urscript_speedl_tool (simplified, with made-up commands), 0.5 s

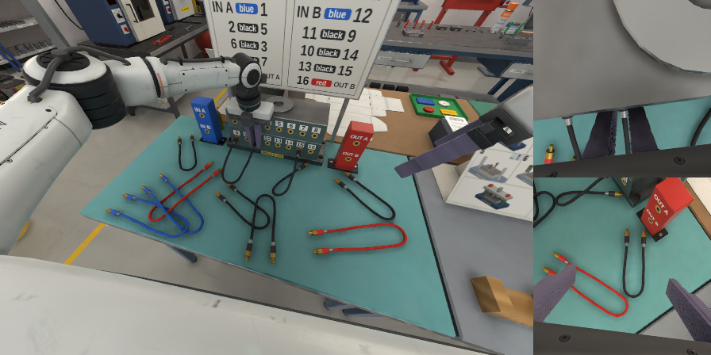R 315 250 251, -18 94 30, 85 0 53, 128. L -41 431 500, 4 99 15, 96 1 -28, 15. Base. Head 10 52. Camera 1357, 0 79 62, 100 0 0

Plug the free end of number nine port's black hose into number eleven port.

right: speedl(in_tool([0.000, 0.000, 0.000, 0.00, 0.00, 0.00]), a=5)
right: rq_move(0)
left: speedl(in_tool([-0.014, -0.001, -0.004, 0.00, 0.00, 0.00]), a=5)
left: rq_move(255)
set_base([0.000, 0.000, 0.000])
set_head([0.00, 0.00])
